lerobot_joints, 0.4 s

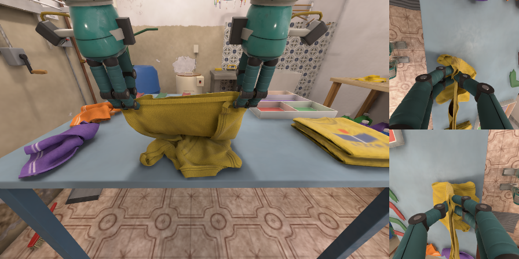R joints 126 48 -118 110 -86 50 83, 477 -98 164, 31 0 -95, -95 0 -31, 0, tips 0 -13 145, 12 4 147, -12 5 147. L joints 127 53 -121 113 -86 49 80, 476 131 163, 30 -1 -95, 95 0 30, 0, tips 0 7 147, 12 -6 148, -12 -6 147. Torso joints 484. Base. Head 0 29. Camera 199 0 247, 88 0 -48, 0 -100 0
{"right_j1.pos": 125.9, "right_j2.pos": 48.3, "right_j3.pos": -117.9, "right_j4.pos": 110.3, "right_j5.pos": -86.0, "right_j6.pos": 50.4, "right_j7.pos": 82.6, "right_grip.pos": 0, "right_thumb_x.pos": 0.0, "right_thumb_y.pos": -12.8, "right_thumb_z.pos": 145.4, "right_index_x.pos": 11.5, "right_index_y.pos": 3.9, "right_index_z.pos": 147.2, "right_middle_x.pos": -11.5, "right_middle_y.pos": 4.8, "right_middle_z.pos": 146.6, "left_j1.pos": 126.7, "left_j2.pos": 53.0, "left_j3.pos": -121.0, "left_j4.pos": 112.7, "left_j5.pos": -86.4, "left_j6.pos": 48.7, "left_j7.pos": 79.5, "left_grip.pos": 0, "left_thumb_x.pos": 0.0, "left_thumb_y.pos": 7.1, "left_thumb_z.pos": 146.7, "left_index_x.pos": 11.5, "left_index_y.pos": -6.2, "left_index_z.pos": 147.7, "left_middle_x.pos": -11.5, "left_middle_y.pos": -6.1, "left_middle_z.pos": 147.5, "t1.pos": 483.9, "forward.pos": 0.0, "left.pos": 0.0, "turn_left.pos": 0.0, "pan.pos": -0.1, "tilt.pos": 28.6}

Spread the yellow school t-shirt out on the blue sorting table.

{"right_j1.pos": 125.8, "right_j2.pos": 48.5, "right_j3.pos": -117.6, "right_j4.pos": 109.6, "right_j5.pos": -84.9, "right_j6.pos": 50.9, "right_j7.pos": 81.4, "right_grip.pos": 0, "right_thumb_x.pos": 0.0, "right_thumb_y.pos": -4.5, "right_thumb_z.pos": 141.8, "right_index_x.pos": 11.5, "right_index_y.pos": -3.9, "right_index_z.pos": 143.5, "right_middle_x.pos": -11.5, "right_middle_y.pos": -0.8, "right_middle_z.pos": 144.5, "left_j1.pos": 126.6, "left_j2.pos": 53.1, "left_j3.pos": -120.7, "left_j4.pos": 111.9, "left_j5.pos": -85.2, "left_j6.pos": 49.3, "left_j7.pos": 78.2, "left_grip.pos": 0, "left_thumb_x.pos": 0.0, "left_thumb_y.pos": -4.2, "left_thumb_z.pos": 141.8, "left_index_x.pos": 11.5, "left_index_y.pos": 3.1, "left_index_z.pos": 143.7, "left_middle_x.pos": -11.5, "left_middle_y.pos": 1.6, "left_middle_z.pos": 144.2, "t1.pos": 483.9, "forward.pos": 0.1, "left.pos": -0.1, "turn_left.pos": 0.0, "pan.pos": 0.0, "tilt.pos": 28.6}
